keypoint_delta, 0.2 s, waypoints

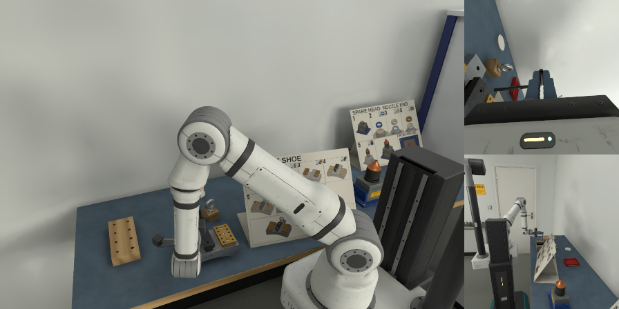R -130 624 806, -4 -3 100, -7 -100 -4, 5. Base. Camera 806, 0 47 88, 100 0 0

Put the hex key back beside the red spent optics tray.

R498490515502508499502518501 B500500500
